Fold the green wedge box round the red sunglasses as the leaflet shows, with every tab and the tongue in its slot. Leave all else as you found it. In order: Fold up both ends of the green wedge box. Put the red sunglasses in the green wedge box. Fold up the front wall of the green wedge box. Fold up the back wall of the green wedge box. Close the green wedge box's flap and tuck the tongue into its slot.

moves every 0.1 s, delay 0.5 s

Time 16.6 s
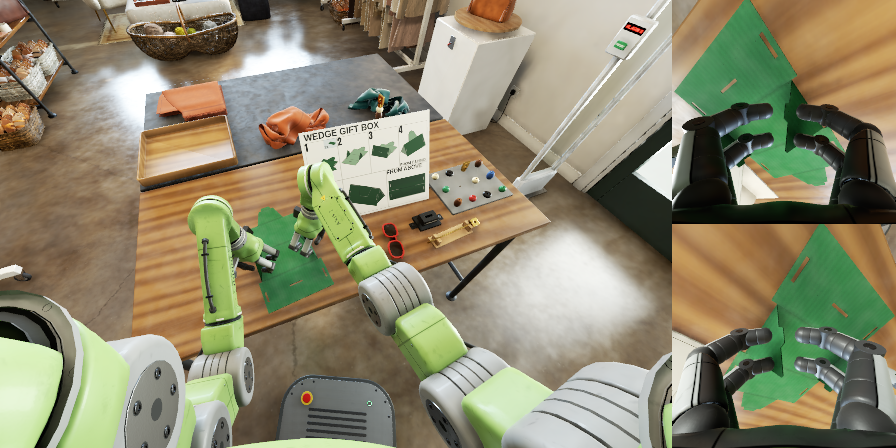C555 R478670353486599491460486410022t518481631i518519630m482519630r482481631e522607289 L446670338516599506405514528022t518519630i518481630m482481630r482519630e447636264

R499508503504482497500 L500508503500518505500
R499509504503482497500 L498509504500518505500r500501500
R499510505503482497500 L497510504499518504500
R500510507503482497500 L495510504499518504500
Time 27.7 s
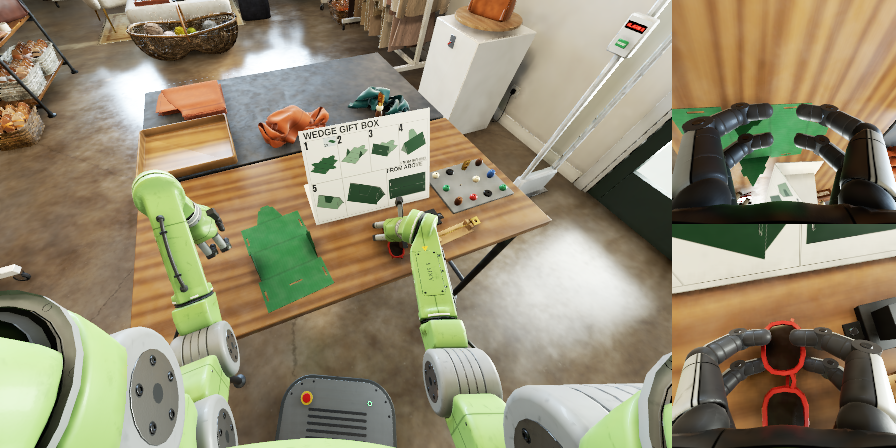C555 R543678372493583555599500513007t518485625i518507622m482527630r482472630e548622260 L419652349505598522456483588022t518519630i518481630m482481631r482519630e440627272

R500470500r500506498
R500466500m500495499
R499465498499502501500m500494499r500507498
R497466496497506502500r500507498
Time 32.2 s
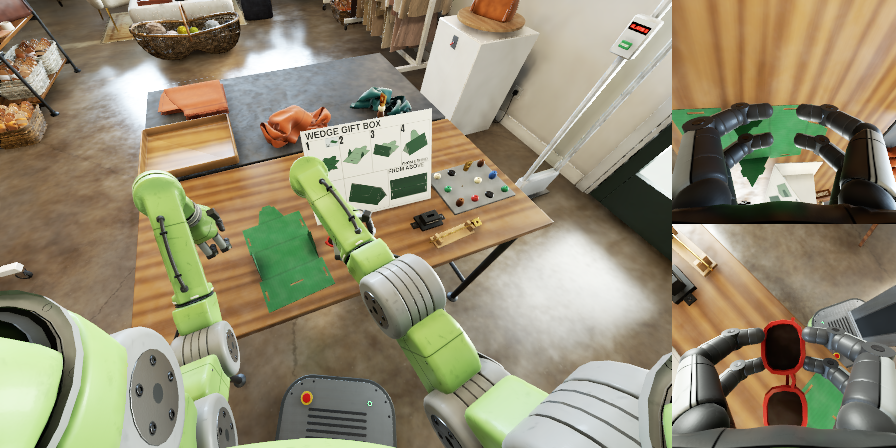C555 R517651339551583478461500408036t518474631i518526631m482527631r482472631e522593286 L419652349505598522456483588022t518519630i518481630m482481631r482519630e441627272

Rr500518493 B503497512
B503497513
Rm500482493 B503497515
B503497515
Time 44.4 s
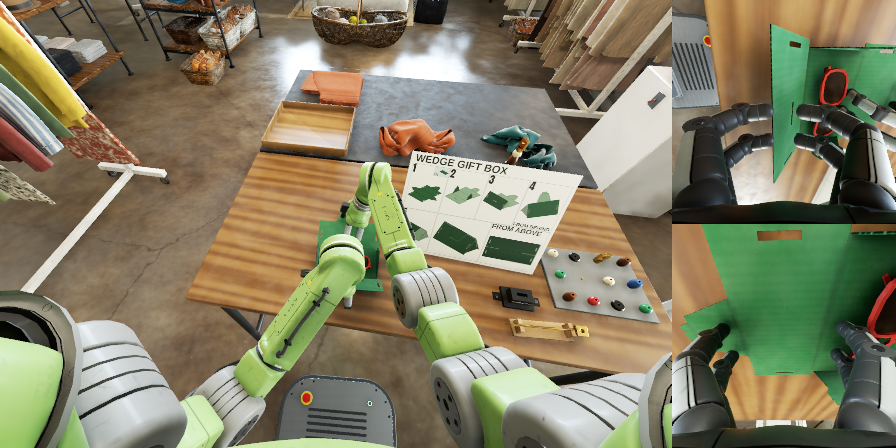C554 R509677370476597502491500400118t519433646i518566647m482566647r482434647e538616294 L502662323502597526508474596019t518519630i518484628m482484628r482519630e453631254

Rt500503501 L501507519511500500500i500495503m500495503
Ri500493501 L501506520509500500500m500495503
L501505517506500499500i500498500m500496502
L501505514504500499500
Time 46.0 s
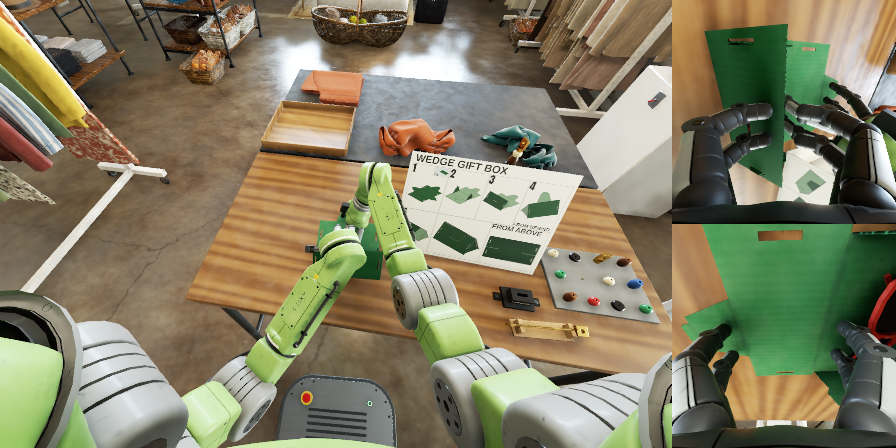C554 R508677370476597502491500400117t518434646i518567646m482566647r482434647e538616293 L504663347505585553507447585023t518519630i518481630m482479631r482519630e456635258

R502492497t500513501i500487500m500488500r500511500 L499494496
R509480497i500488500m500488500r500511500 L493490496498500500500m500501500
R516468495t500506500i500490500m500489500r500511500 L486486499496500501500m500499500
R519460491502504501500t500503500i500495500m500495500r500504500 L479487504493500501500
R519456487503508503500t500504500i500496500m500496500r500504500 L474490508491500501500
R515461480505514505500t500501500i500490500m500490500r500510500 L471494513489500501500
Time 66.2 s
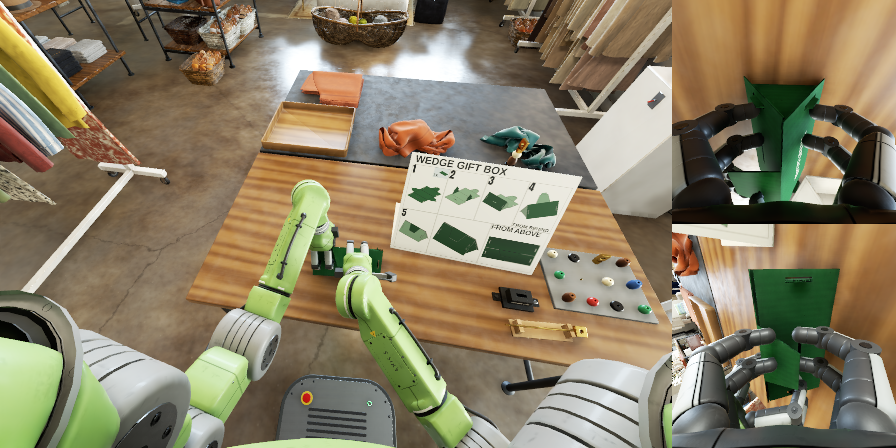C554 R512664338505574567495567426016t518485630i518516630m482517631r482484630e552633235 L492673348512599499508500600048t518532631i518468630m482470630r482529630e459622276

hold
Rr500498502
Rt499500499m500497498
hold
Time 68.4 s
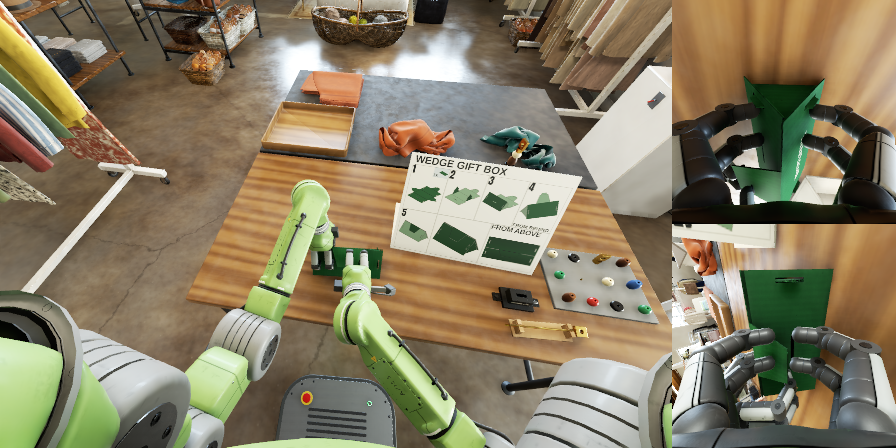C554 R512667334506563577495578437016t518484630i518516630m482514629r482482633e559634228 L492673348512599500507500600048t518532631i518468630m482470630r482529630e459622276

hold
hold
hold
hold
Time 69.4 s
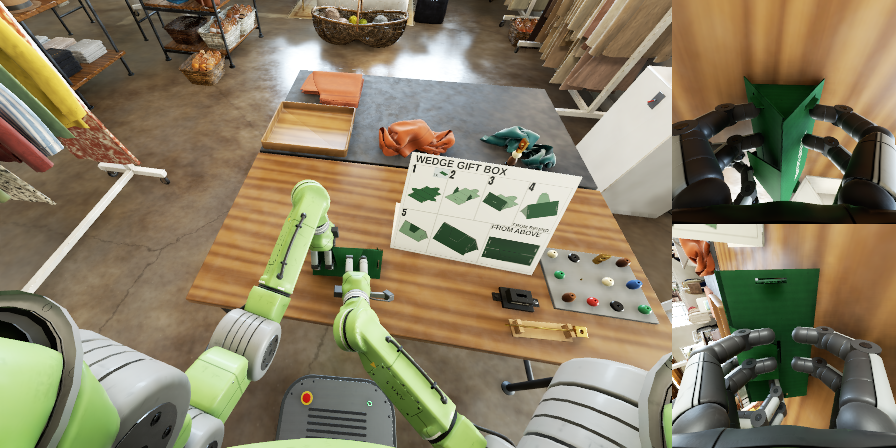C554 R512671334506560580495580440016t518484630i518516630m482515630r482484631e560634227 L492673348512599500508500600048t518532631i518468630m482470630r482529630e459622276

R500506504
R501506503
R500504504
R500504504
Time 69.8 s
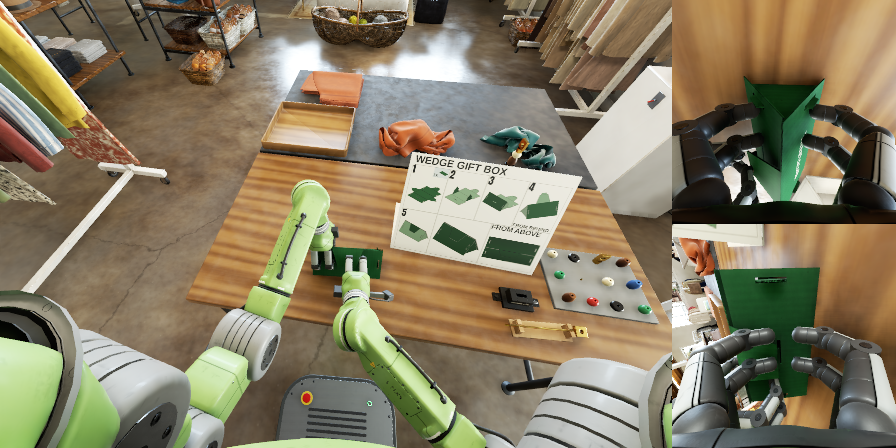C554 R512672335506559580496581441016t518484630i518516630m482515630r482484631e560635228 L492673348512599500508500600048t518532631i518468630m482470630r482529630e459622276

R500503504
R500503503
R500502502
Rr500499501
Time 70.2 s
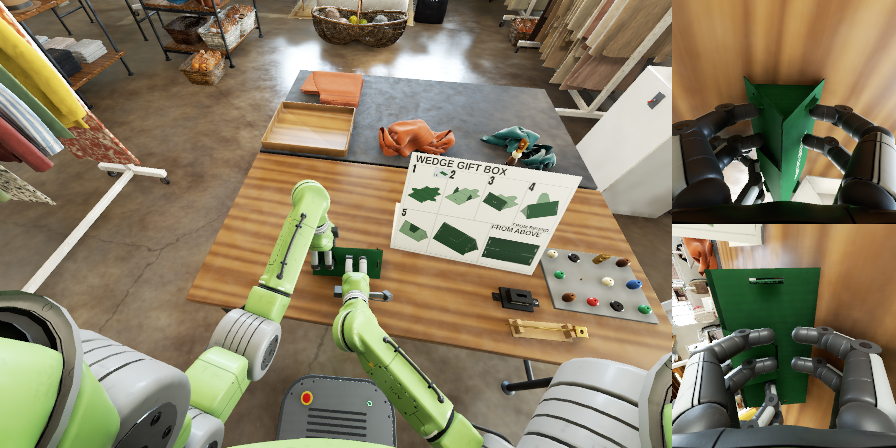C554 R512674336507557582496582443016t518484630i518516630m482515630r482484631e559635228 L492673348512599500508500600048t518532631i518468630m482470630r482529630e459622276

hold
hold
R500492489t500494500i500506500m500506500r500492501 L499503498t500498500i500503500m500503500r500497500
R502482477t500489500i500511500m500512500r500484501 L499500498t500501500i500501500m500501500r500499500
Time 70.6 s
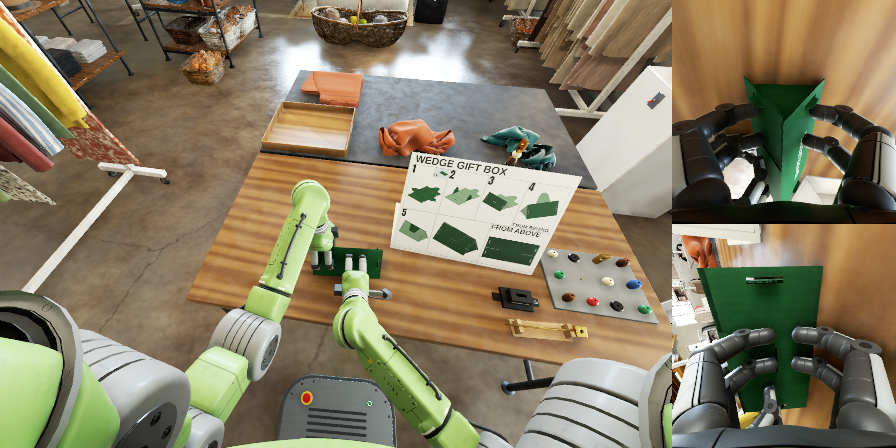C554 R512675338506557582496582443016t518484630i518516630m482515630r482485630e558636229 L492673348512599500508500600048t518532631i518468630m482470630r482529630e459622277

R509474472t500486500i500514500m500515500r500484500 L499489498i500499501m500499500r500501500
R517469472i500511500r500490500 L498476498501500500500t500502503i500498503m500498501r500502500
R521468475t500495501 L491466500506500502500t500504506i500495507m500493507r500508507
R522471480 L483464501511500504500
R519476485e514492484 L478469501513499505500i500498503
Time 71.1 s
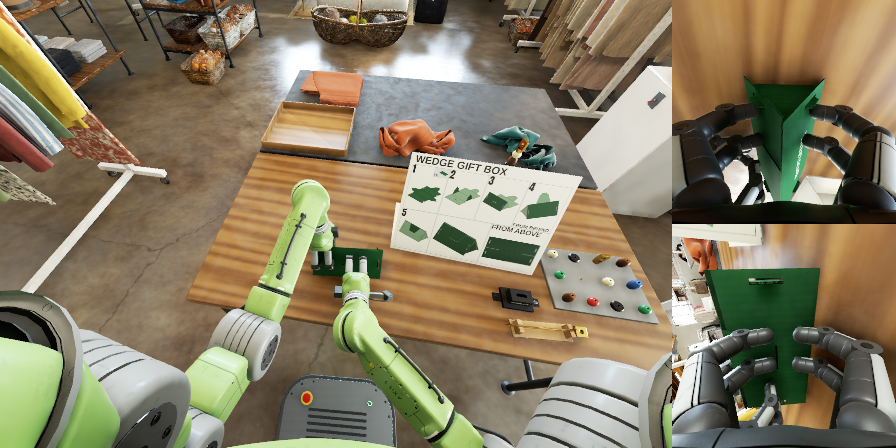C555 R512672333506557582496582443027t518478630i518521630m482520630r482478631e562634226 L492672347512599499508500600048t518532631i518468631m482470630r482529630e459622276

R514483489e510498488 L476475501514499505500e497503491
R507491494t500500499 L479481502512499505500m500499501e494504483
Re502497499 L484485501510499504500e495503487
L491492500
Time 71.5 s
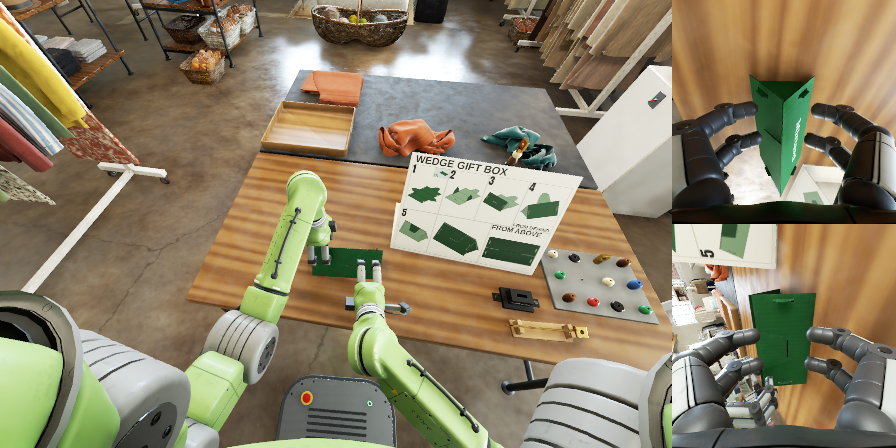C555 R521659322506558582496582443047t518469631i518531631m482531630r482468631e571628217 L487660348509599508508491599057t518536636i518463637m482465635r482535635e457619273

L497498500t500500501
hold
L500500500501500500500
hold
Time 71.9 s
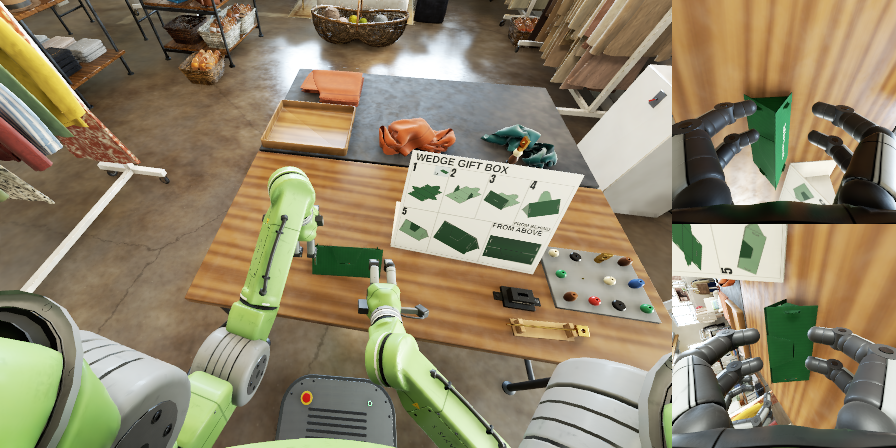C554 R525653319506557582496582443047t518469630i518532631m482531630r482468631e574625214 L479649349503596526507474596057t518537637i518463637m482463637r482537637e455620266

L500500499500500500500
hold
hold
hold
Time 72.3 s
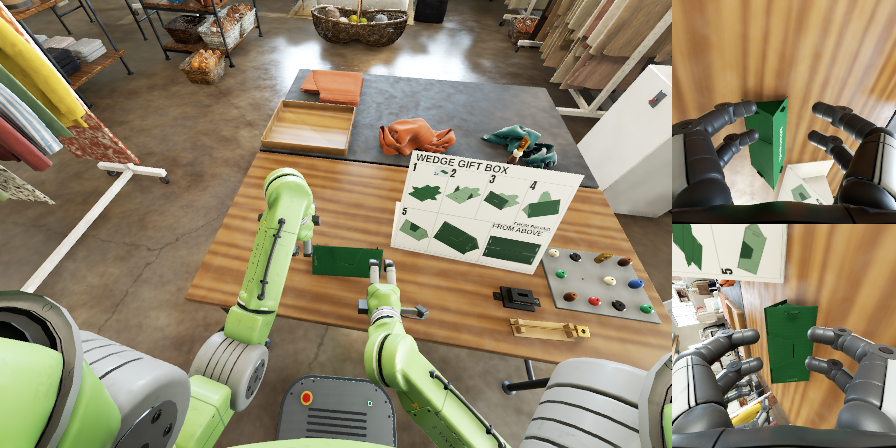C555 R525653319506557582496582443047t518469630i518532631m482531630r482468631e574625214 L478649349502596527507472596057t518537638i518463637m482463637r482537637e454621266

hold
hold
hold
hold
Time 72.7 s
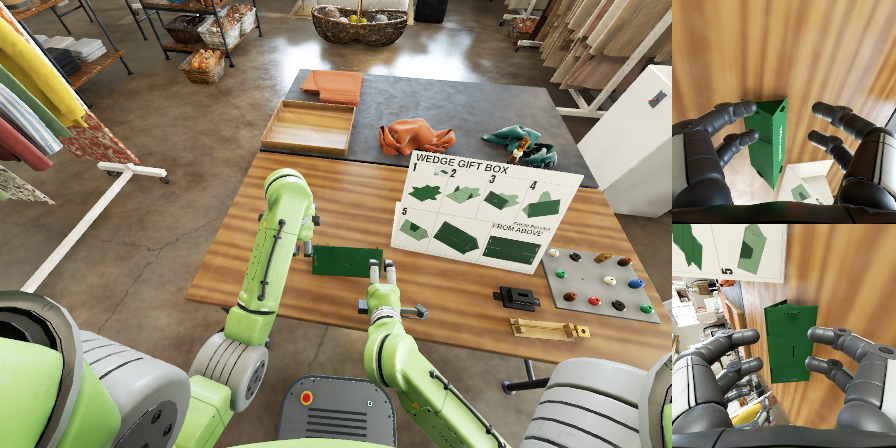C554 R525653319506557582496582443047t518469630i518532631m482531630r482468631e574625214 L478649349502596527507472596057t518537638i518463637m482463637r482537637e455621266

hold
hold
hold
hold
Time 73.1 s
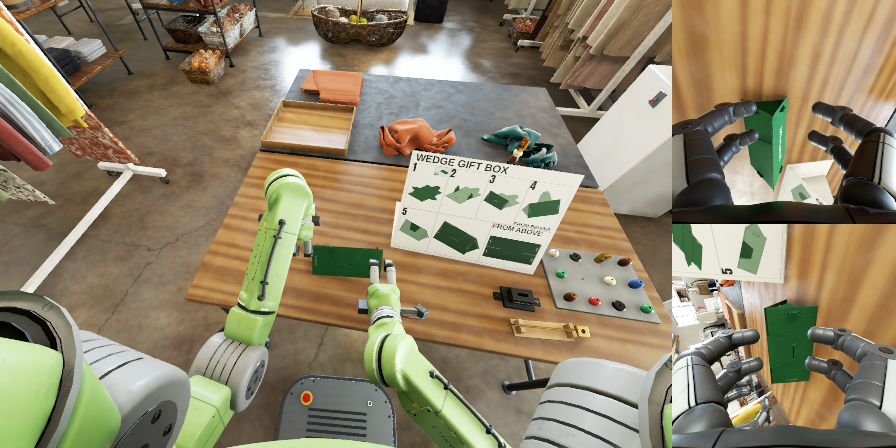C554 R525653319506557582496582443047t518469630i518532631m482531630r482468631e574625214 L478649349502596527507472596057t518537638i518463637m482463637r482537637e454621266

done
